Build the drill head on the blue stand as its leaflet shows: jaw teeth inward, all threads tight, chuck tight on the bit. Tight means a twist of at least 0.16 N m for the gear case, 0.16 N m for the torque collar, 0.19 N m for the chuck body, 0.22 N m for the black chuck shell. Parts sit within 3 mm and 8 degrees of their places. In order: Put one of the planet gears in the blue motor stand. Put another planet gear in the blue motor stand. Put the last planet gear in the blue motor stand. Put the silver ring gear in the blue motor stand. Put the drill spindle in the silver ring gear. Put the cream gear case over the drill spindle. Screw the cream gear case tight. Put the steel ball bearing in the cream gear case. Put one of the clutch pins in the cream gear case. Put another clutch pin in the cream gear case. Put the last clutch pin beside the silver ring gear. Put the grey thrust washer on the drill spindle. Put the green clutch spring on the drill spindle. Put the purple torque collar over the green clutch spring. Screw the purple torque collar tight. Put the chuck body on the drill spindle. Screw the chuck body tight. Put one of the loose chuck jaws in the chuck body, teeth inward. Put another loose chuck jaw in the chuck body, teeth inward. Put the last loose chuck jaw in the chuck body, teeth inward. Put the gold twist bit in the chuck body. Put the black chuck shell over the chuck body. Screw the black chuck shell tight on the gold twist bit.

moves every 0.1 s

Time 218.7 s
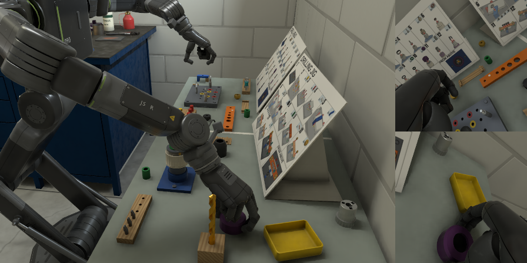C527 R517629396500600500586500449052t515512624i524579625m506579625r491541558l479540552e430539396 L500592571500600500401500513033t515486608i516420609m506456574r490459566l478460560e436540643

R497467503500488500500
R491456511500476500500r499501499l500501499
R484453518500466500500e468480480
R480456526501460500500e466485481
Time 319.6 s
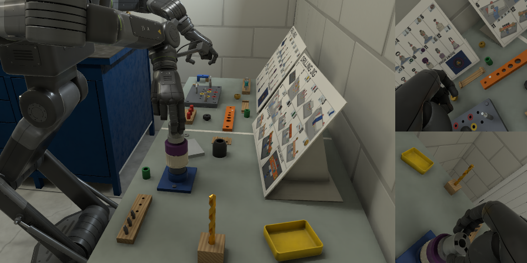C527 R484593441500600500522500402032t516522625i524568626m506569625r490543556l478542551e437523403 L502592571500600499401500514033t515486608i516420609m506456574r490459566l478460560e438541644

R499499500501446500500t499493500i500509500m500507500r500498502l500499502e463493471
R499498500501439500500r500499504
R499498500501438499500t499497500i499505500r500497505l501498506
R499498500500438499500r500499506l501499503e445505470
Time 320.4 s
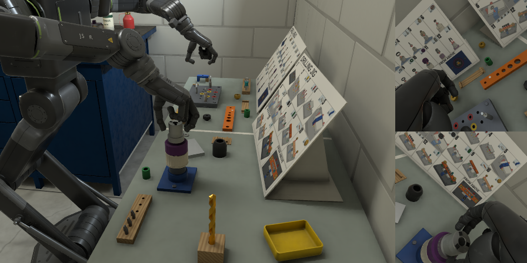C527 R484593441499600499599501512044t515517625i524576626m506576625r490540565l479539558e405523385 L502592571500600499401500514033t515486608i516420609m506456574r490459566l478460560e438541644

R500499500501461500500l500500501
R501498499501464500500l500500501
R500499499501465500500
R500499500501463499500
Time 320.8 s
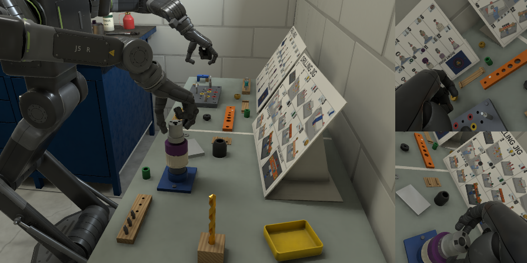C527 R484593441499600499582501558043t515517625i524576626m506576625r490540566l479539559e403523384 L502592571500600499401500514033t515486608i516420609m506456574r490459566l478460560e438541644

R500499500500462499500
R500499501500461500500
R499499501500456500500
R499499501501450500500
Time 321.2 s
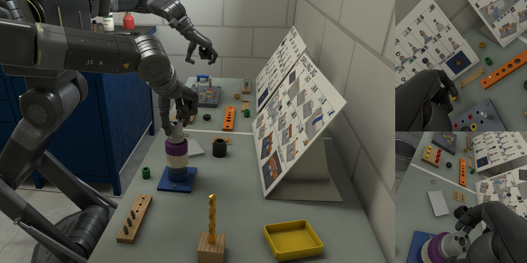C527 R484593441500600499542501591043t515517625i524576626m506576625r490540566l479539559e409526386 L502592571500600500401500514033t515486608i516420609m506456574r490459566l478460560e438541644

R499499500501444500500e539506517
R499499500500440500500
R499499500500439500500e548500528
R499500500500439500500
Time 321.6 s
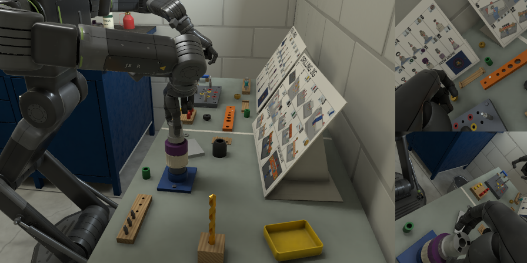C527 R483593441500600500468500595043t515517625i524576626m506576625r490540566l479539559e425529393 L502592571500600500401500514033t515486608i516420609m506456574r490459566l478460560e438541644

R499499500499438500500
R499500500499438500500e540499534
R499499499499438500500
R499499498498439500500e526492528
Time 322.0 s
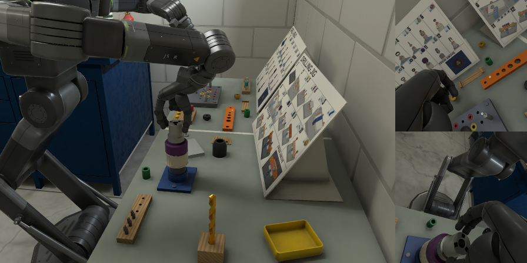C527 R483593441500600501409499542043t515517625i524576626m506576625r490540566l479539559e440529405 L502592571500600500401500514033t515486608i516420609m506456574r490459566l478460560e438541644

R499498498498452500500
R500498498498473500500
hold
hold
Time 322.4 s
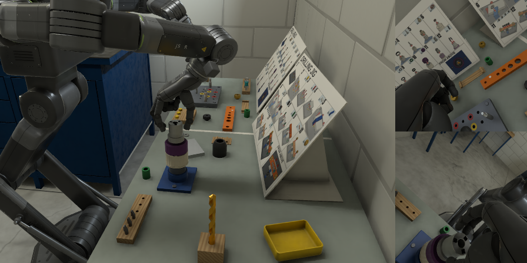C527 R483593441499600500400499499043t515517625i524576626m506576625r490540566l479539559e444527410 L502592571500600499401500514033t515486608i516420609m506456574r490459566l478460560e438541644

R499500499
Rt500504500i500496500m500496500
Rt500506500i500494500m500495500
Ri500494500m500495500
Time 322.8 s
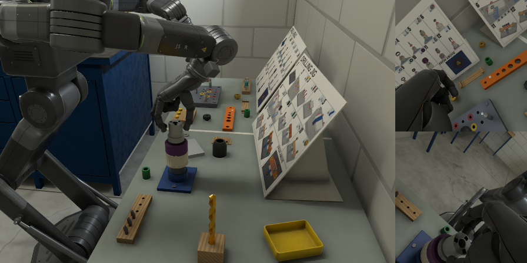C527 R483593441499600500400499499037t515520625i524573626m506573625r490540566l479539559e444527410 L502592571500600499401500514033t515486608i516420609m506456574r490459566l478460560e438541644

Rt500505500i500494500m500495500
Rt500500499i500494500m500495500
Ri500494500m500495500
Ri500493500m500495500
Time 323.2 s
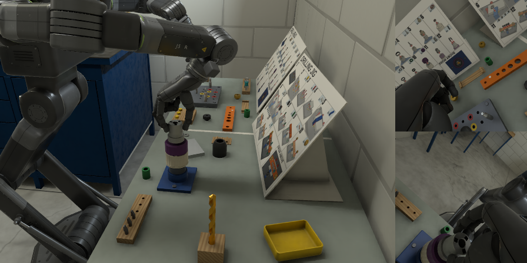C527 R483593441499600500400499499030t515521624i524566626m506568626r490540566l479539559e444527410 L502592571500600499401500514033t515486608i516420609m506456574r490459566l478460560e438541644

R499499499t500505499i500498499m500499499
Rt500511498i499497498m500498498r500500498l500500499
Rt501517497i499495498m500496498r500500497l501500497
R499499500500501499500t501516497i499493498m500494498
